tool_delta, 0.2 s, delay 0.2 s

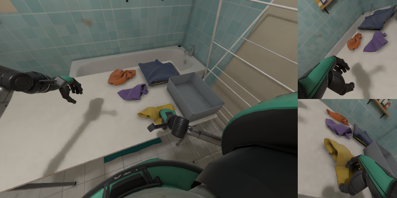R 90 542 259, -1 100 4, -13 -4 99, 52, tips 15 13 124, 21 80 125, 4 80 125, -13 81 122, -28 83 109. L -327 373 303, 0 100 0, -1 0 -100, 40, tips 15 -19 124, 21 -74 125, 4 -74 125, -13 -75 121, -28 -77 109. Base. Head -20 49. Camera 563, 2 79 62, 100 -2 0

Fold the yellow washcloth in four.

R500500505500500500499t500500500i500500500m500501500r500500500l500500500 L500500500500500500499t500499500i500500500m500500500r500500500l500500500 B500500500
